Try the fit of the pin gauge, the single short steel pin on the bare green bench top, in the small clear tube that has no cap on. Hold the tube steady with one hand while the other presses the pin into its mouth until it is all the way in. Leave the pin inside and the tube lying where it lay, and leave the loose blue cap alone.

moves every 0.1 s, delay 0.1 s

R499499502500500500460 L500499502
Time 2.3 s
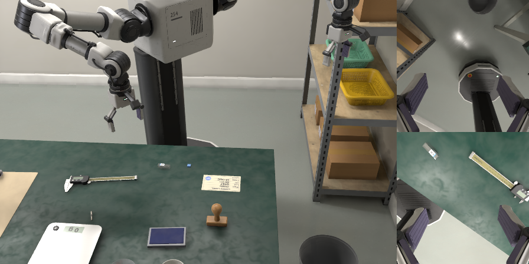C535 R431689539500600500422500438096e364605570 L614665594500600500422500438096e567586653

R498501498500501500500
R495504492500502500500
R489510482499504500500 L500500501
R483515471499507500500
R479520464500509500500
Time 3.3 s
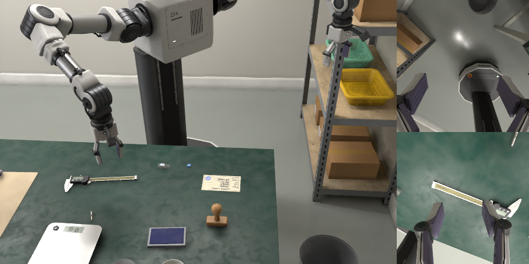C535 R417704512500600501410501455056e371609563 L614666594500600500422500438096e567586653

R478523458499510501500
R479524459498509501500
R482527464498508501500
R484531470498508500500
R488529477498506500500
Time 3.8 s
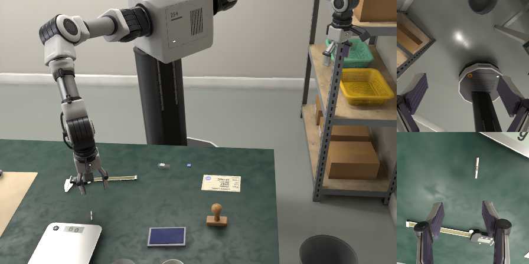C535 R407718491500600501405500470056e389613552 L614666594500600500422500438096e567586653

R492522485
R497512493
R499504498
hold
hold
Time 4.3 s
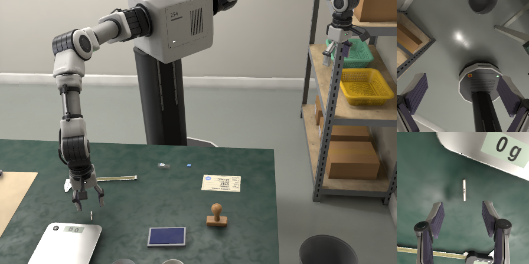C535 R404726485500600500403500474056e398622547 L614665594500600500422500438096e567586653

hold
R500499502500501500500
R500499502500501500466
R500499502
R499501502
R499503502
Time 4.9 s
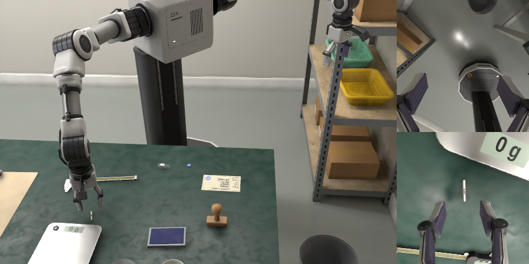C535 R404727485500600500403500475041e398622547 L614665594500600500422500438096e567586653

R498504502
R498503502
R499503502
R499503502
R500503502
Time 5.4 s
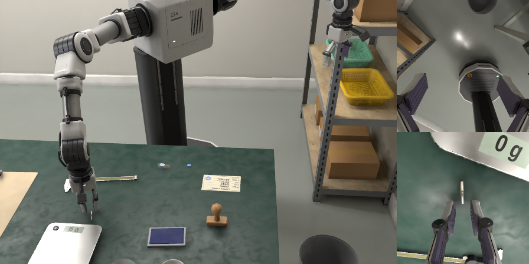C535 R404729485500600500403500475022e398624546 L614665594500600500422500438096e567586653

R500502502
R500501502
R500501502
R500502502
R500502502
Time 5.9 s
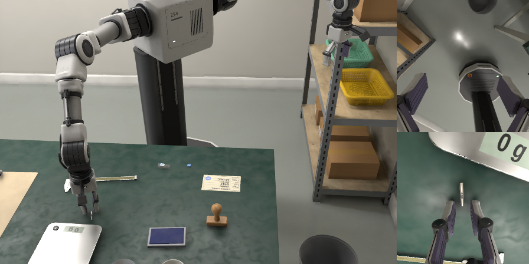C535 R403731485500600500403500475022e399625546 L614665594500600500422500438096e567586653

R500502502
R500498502
hold
hold
hold
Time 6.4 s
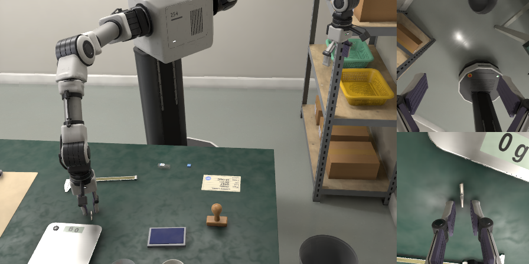C535 R403732485500600500403500475022e399626546 L614666594500600500422500438096e567586653

hold
hold
R500499502
R500500502500501500478
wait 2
R500500501
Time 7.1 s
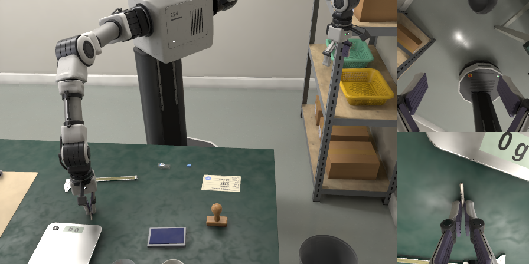C535 R403732485500600500403500476004e400626546 L614665594500600500422500438096e567586653

R500499501
R500495501
R501491502500499500500
R508484505500496500500
R517478508500492500500
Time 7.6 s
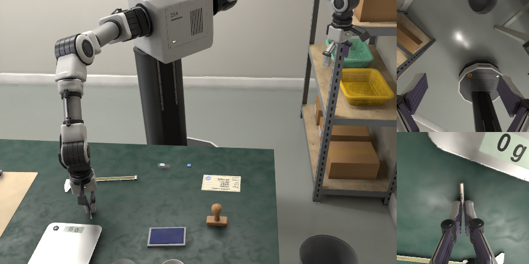C535 R404730485500600500403500475003e399625546 L614666593500600500422500438096e567586653

R531477514499485500500
R543479518499479500500
R550481520500475500500
R553481521500474499500 L499500501499500501460
R554482522500473498500 L493503498497500503460
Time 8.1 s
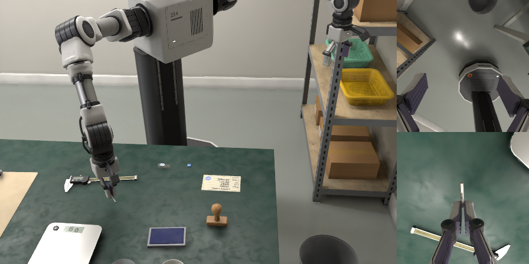C535 R423720492500600498417499445003e402613548 L614665594500600500422500438096e567586653

R554482522500473498500 L486507494495500507460
R553482522500473498500 L474514487490500513460
R554482522500473498500 L463520480486500519463
R555483522500473498500 L456524477483500522500
R556485521500473498500 L454524475482500524500
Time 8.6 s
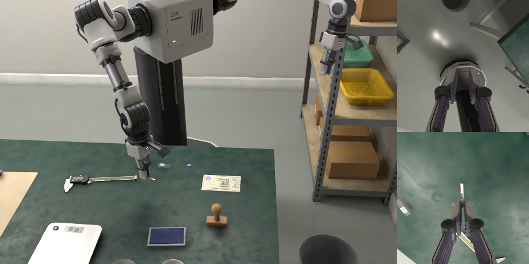C535 R450711503502600498451499413003e417601551 L602672586480597485424475440015e567587652

R556488521500473498500 L453525475481500525500
R556490522501473498500 L452524475480500525500
R555493522501474497500 L453524475480500525500
R556494522501474497500 L454523475481500525500
R557495522501473497500 L453524475481499525500
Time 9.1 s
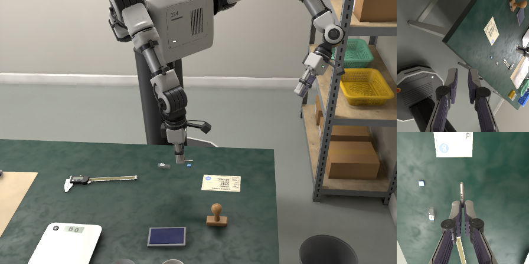C535 R478706515504600500496500400003e442593557 L578685572445572457444430456016e569596647

R557495522501472497500 L454524475481499525500
R557495523501473497500 L454524476480499525500
R557495522501473497500 L453523476480500525500
R556495522501474497500 L456521476483500522500
R554495522501476497500 L458519477486500518500
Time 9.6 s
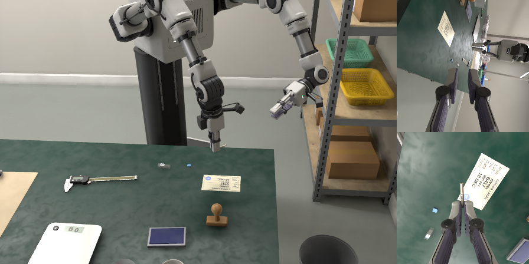C535 R506704526506600503542500409003e467593568 L555698558424528441478404483016e568619635

R547496522501482498500 L463514478490499512500
R538496520501488498500 L468509481494499507500
R525497516 L477505486
R515498511 L485503491
R507499506 L492501496
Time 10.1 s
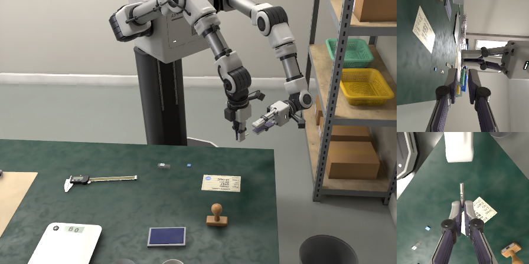C535 R525702535506600505562500421003e482596578 L540704548422509438493400494016e559638628

hold
hold
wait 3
L499498502
R500498502
L499498502
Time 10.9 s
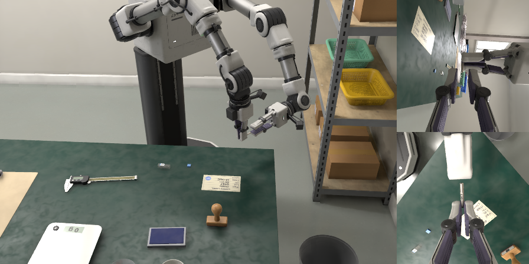C535 R526702536507600505561500421003e483596579 L539704547422509438493400494016e558639627

hold
hold
hold
L498499500
L497499498
L494500496
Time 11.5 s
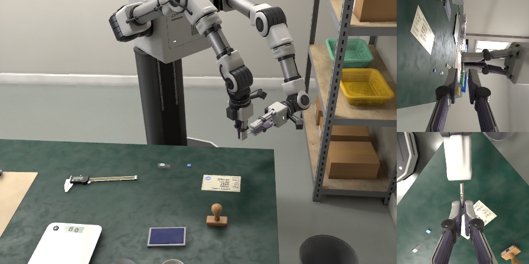C535 R526702536507600505561500421003e483596579 L539704547422509438493400494016e558639627

R499499501 L493500494
L493500495
L495499497
L497500499
hold
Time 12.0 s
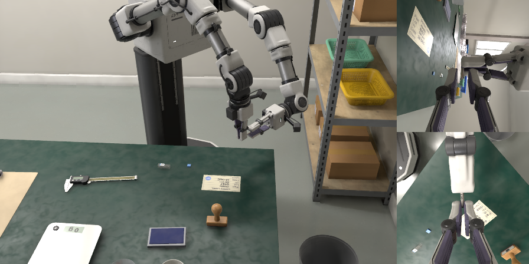C535 R526702536507600505561500421003e483596579 L536704544422509438493400494016e556641626

hold
hold
L500498502500500500484
hold
hold
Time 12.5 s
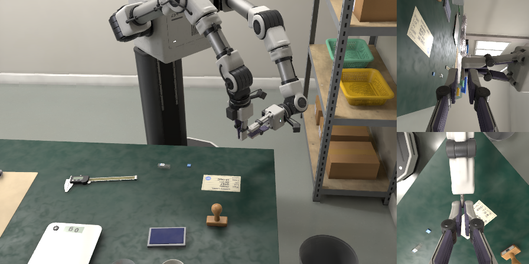C535 R526702536507600505561500421003e483596579 L536704544422509438493400494008e556641626

hold
hold
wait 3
R500499501500499500514
hold
hold
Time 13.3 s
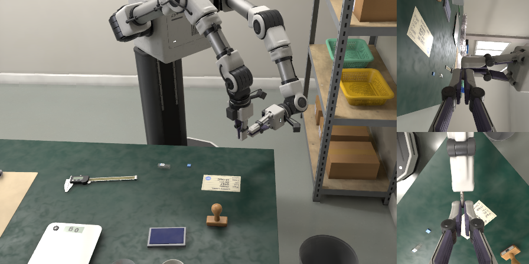C535 R526702536507600506562500421004e483596579 L536704544422509438493400494003e556641626

hold
R497499500
R493498497
R485498495500502500500
R474499493500505501500 L499499501
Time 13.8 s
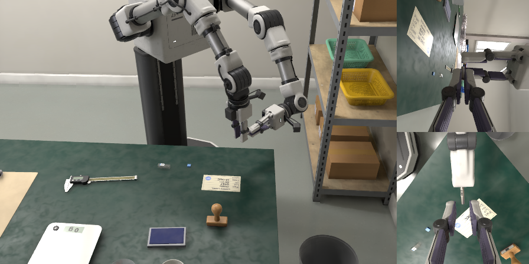C535 R524702535507600506562500422020e482596578 L536704544422509438493400494003e556641626

R463501495499510501536
R454504499499514502500
R448506504499518502500
R446507506499520502500
R445508507499521503500
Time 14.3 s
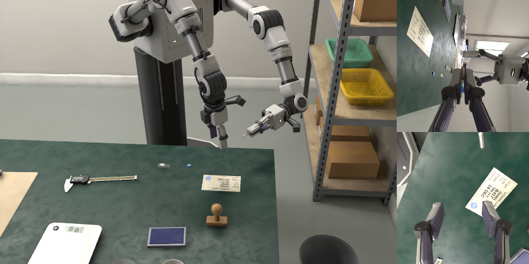C535 R506703533507600504546500411056e470590573 L536704544422509438493400494003e556641626

R445510507499521503500
R447514507499521504500
R448519508499522504500
R451523507499522504500
R452525507500521503500
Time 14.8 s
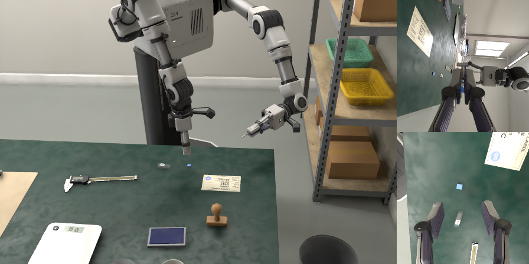C535 R476712535504600501507500400056e450587563 L536704544422509438493400494003e556641626

R456526506500519503500
R464526506500516503500
R475521505499511503500
R487514503499506502500
R495507502
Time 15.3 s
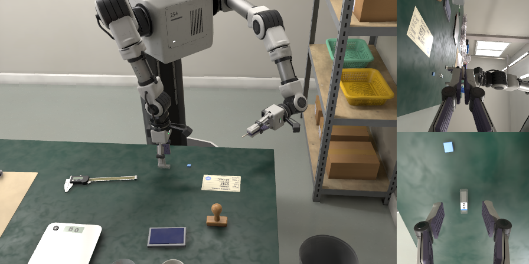C535 R459724537501600500480501402056e433596553 L535704543422509438493400494003e556641626

hold
hold
hold
R499503502500500501474
R498507501
R498510501
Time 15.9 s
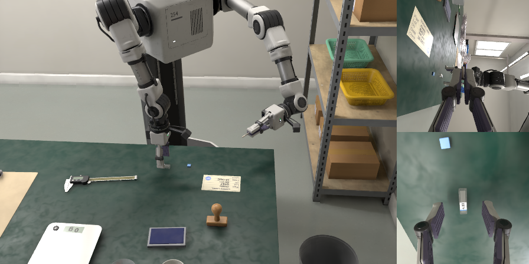C535 R458726537500600500479500402056e433598552 L536704544422509438493400494003e556641626

R499510502
R499509503
R500506502500500500484
hold
hold
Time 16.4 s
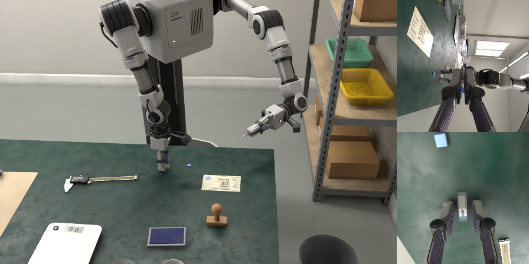C535 R458731537499600501479500402019e435602551 L536704544422509438493400494003e556641626

hold
R499499502499500500490
hold
hold
hold
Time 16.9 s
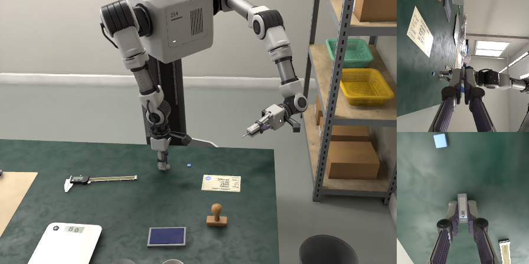C535 R458731537499600500479500402012e435603551 L536704544422509438493400494003e556641626

R499498502500500500496
R500495502
R501490502500499500500
R508482501500496499500
R517476499500492499500
R530472496500486499500
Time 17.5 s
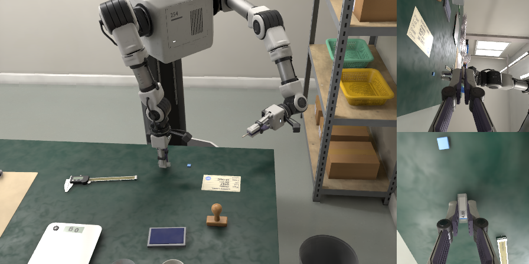C535 R459728536500600500482500402012e435600552 L536704543422509438493400494003e556641626

R541470493500480498500
R548470491500477497500
R551471491500476497500
R553474491501476497500
R554479491501476496500
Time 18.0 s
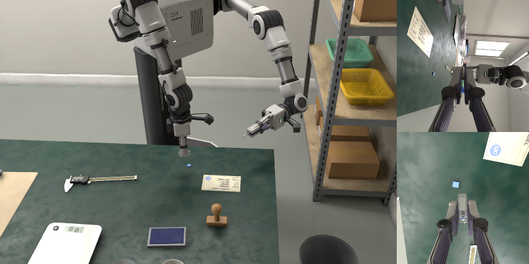C535 R480713533502600500515500401012e452590562 L536704544422509438493400494003e556641626

R557484490502476496500
R558488490502476496500
R554490493501478496500
R548492497501482497500
R537494504500489498500
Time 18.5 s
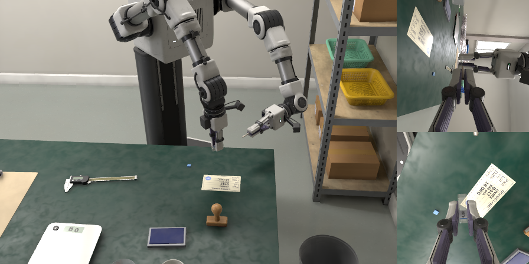C535 R508705529505600504553501415012e471594570 L536704543422509438493400494003e556641626

R527495508500494498500
R516497509
R510498507
hold
hold
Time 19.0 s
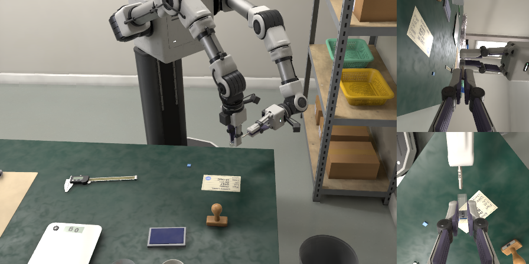C535 R521703531507600505562500422012e479597575 L536704544422509438493400494003e556641626

hold
hold
L500499501
R500499502 L499500500
L498500498
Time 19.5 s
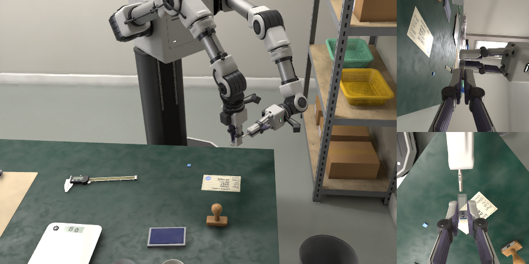C535 R521703532507600505562500422012e479597575 L536704543422509438493400494003e556641626

L496500498
L495500498
L494500498
L494499498
L495499498
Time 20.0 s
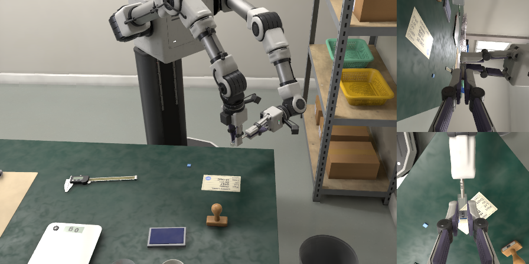C535 R521703532507600505562500422012e479597575 L534705541422509438493400494003e555643626

L496499498
L496499498
L495499499
L495499499
L495499498
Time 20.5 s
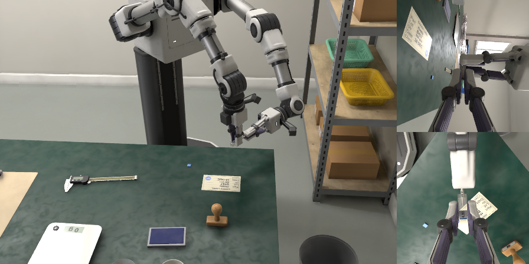C535 R521703532507600505562500422012e479597575 L531705540422509438493400494003e553643625

L495499498
L495499498
L495500498
L496500499
L496499500
